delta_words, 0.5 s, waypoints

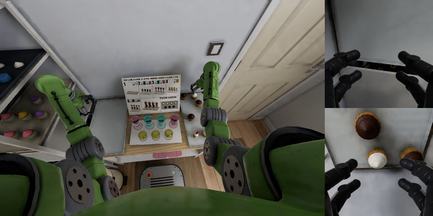R 283 650 589, -2 98 21, -100 0 -9, 62, tips 19 -39 146, 18 39 146, -18 39 147, -18 -39 147. L -449 557 365, -2 98 21, 9 21 -97, 57, tips 18 36 147, 18 -36 147, -18 -36 147, -18 36 147. Base. Camera 786, 0 84 55, 100 0 0

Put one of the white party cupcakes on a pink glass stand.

R right 1 down 43 away 32 tipaway 1 open 1t500501500i500501500m500501500r500501500 L right 0 tipaway 0 close 1i500499499m500500500r500501500 B500500500
